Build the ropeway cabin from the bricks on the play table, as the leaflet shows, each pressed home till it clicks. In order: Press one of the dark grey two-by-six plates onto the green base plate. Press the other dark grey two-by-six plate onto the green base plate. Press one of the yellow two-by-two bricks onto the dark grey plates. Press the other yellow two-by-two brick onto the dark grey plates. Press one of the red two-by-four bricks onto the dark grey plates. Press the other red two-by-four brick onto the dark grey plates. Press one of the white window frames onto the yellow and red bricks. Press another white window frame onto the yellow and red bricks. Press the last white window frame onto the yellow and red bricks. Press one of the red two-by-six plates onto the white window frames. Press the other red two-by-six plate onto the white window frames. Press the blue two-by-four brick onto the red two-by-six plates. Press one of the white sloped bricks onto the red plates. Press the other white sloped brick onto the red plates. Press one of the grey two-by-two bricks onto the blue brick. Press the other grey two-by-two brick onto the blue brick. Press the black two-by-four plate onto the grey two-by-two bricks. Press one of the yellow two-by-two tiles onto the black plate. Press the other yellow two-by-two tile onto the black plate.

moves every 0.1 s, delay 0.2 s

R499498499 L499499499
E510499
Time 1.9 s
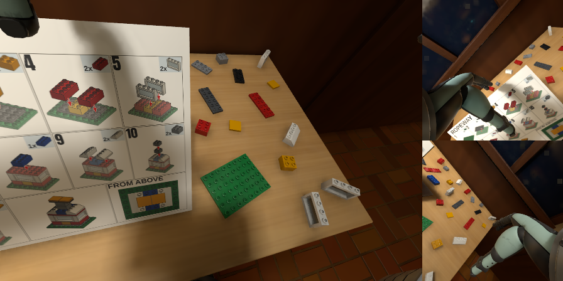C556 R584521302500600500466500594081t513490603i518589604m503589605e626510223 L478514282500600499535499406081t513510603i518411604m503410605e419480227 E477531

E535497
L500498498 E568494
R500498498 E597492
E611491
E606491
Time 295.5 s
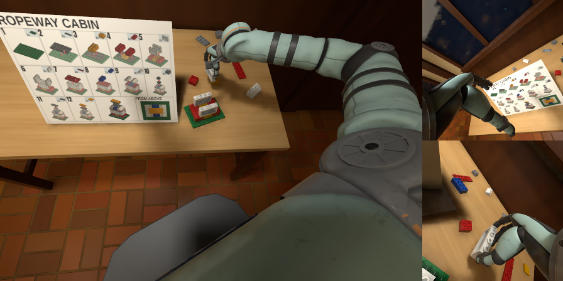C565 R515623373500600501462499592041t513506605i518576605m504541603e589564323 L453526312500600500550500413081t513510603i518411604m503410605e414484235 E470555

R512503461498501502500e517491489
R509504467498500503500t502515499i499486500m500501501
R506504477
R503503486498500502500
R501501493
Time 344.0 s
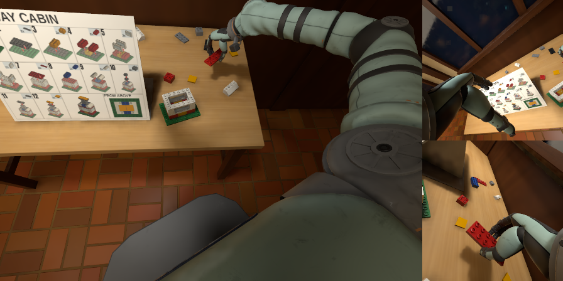C565 R517619388500600500422500562027t512519604i517558605m503558605e587554325 L453526312500600500550500413081t513510603i518411604m503410605e414483234 E470555

hold
R497498493500501500500
R494498486500502500500
R489498477500505500500
R485498469500507500500
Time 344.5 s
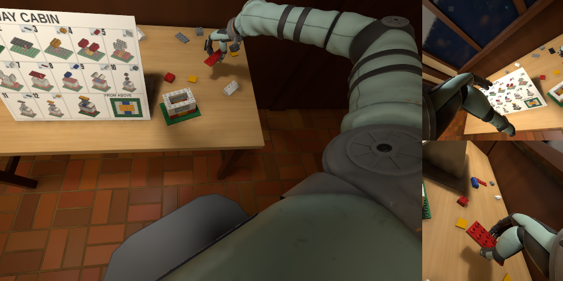C565 R516619387500600500422500563027t512519604i517558605m503558605e587554325 L453526312500600500550500413081t513510603i518411604m503410605e414483235 E470555

R480497462500508500500
R477498457500509500500
R476500455500510500500
R476501456499511500500
R475501457499511501500
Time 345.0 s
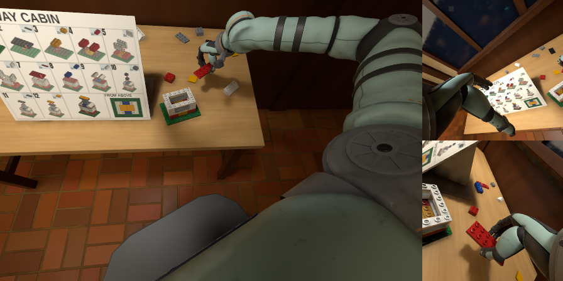C565 R508619370500600501431500572027t512519604i517558605m503558605e589553325 L453526312500600500550500413081t513510603i518411604m503410605e414483235 E470555

R474502458499512501500
R474502464499512502500
R477502472499511502500
R483501481499508501500
R489500489500505501500
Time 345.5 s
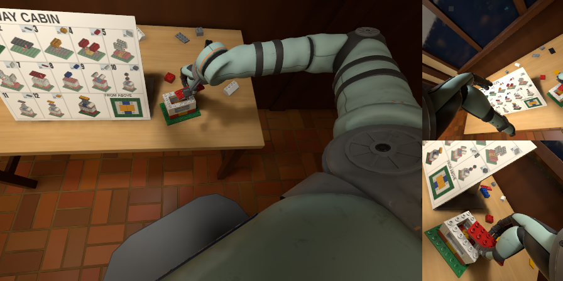C565 R494621348498600500448499586027t512519604i517558605m503558605e580562328 L453526312500600500550500413081t513510603i518411604m503410605e415483235 E470555

R495500494
hold
hold
hold
hold
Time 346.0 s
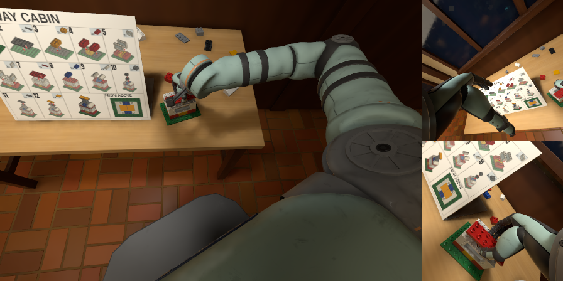C565 R489622342497600499456499590027t512519604i517558605m503558605e574566329 L454526312500600500550500413081t513510603i518411604m503410605e415483235 E470555

hold
R500499500
hold
R500499499
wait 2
R500501498500502500500m500495499
R499503498
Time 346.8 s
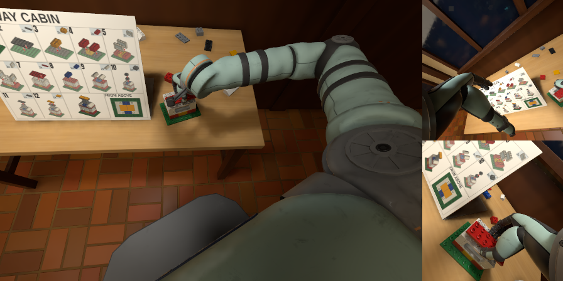C565 R489622342497600499456499590027t512519604i517558605m503558605e574566329 L453526312500600500550500413081t513510603i518411604m503410605e415483235 E470555

R499504498500502499500
R499503497500503499500
R499501498
hold
hold
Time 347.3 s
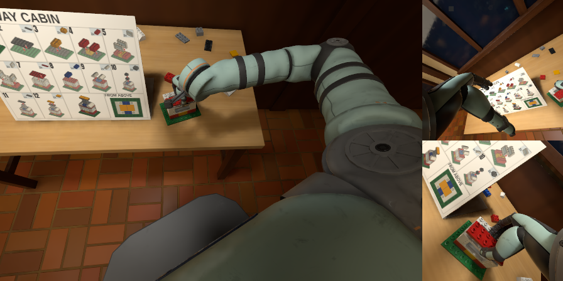C565 R489624342497600499459500591027t512519604i517558605m503558606e573568329 L453526312500600500550500413081t513510603i518411604m503410605e415483235 E470555

R501499499501499500500
R501500499501499499500
hold
hold
hold
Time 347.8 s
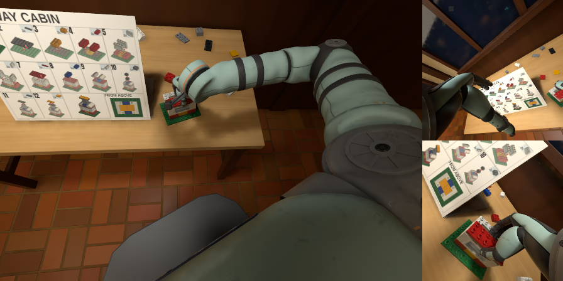C565 R489625342498600500459499591027t512519604i517558605m503558606e573568329 L453526312500600500550500413081t513510603i518411604m503410605e415483235 E470555

R499498499
R499499499501500500500
hold
R500500499
R500501499
R500501499
hold
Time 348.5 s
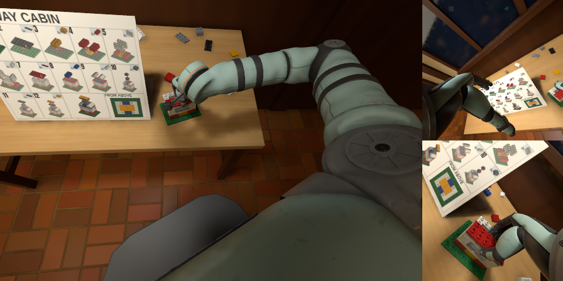C565 R489625342498600501459499591027t512519604i517558605m503558606e572569329 L453526312500600500550500413081t513510603i518411604m503410605e415483235 E470555

hold
Rt501510498i500493498m500496499
R500499499t500504500i500498500m500499500
Rt500499500i500501500m500501500
R500498499t500499500i500502500m500502500
R500495498t500498500i500502500m500502500
R500491498t500498500i500502500m500503500
R500488499t500495500i500506500m500506500
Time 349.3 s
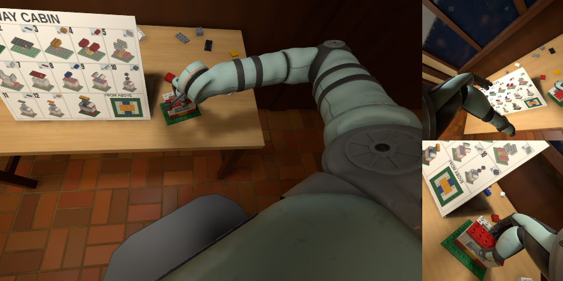C565 R489625342498600501459499591030t512517605i517559605m503559606e572569329 L453526312500600500550500413081t513510603i518411604m503410605e415483235 E470555

R500487499t500497500
R500491498
hold
hold
R500499499t501504500i500497500m501496499
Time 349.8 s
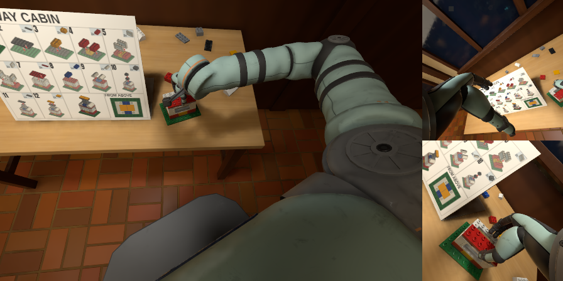C565 R489621342498600501459499591040t512513605i517566606m503566606e573567329 L454526312500600500550500413081t513510603i518411604m503410605e415483235 E470555

R501499498t501507500i500495500m501494499
Ri501495500
R501498498t500505500i501494500m500495500
R501498498t500504500i500494500m500495500
Rt500504500i500494500
R500500499t500505500i500494500m500495500
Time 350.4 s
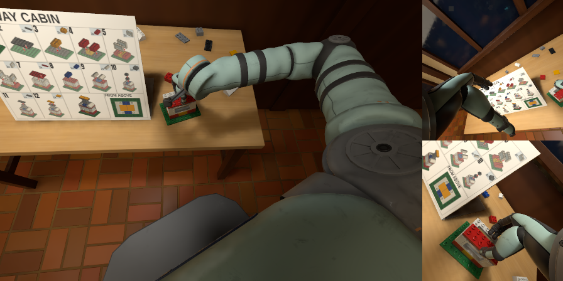C565 R489621342498600501459499591028t513520605i518561606m504560605e573567329 L453526312500600500550500413081t513510603i518411604m503410605e415483235 E470555

R500501499i500494500m500495500
Rt500504500i500494500m500495500e498498501
R500499499t500505500i500494500m500495500
Rt500505500m500495500
Rt499505500m500496500
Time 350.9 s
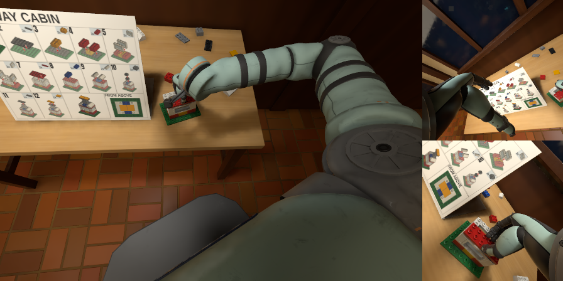C565 R489621341498600501459499591015t513525605i518552606m504553605e573566329 L453526312500600500550500413081t513510603i518411604m503410605e415483235 E470555

Rt500509497i499493498m500497499
R500500499t501517493i499488495m500495497
R500501499t500501500i500501500m500499500
R500502499t500496502
R500502499m500502502
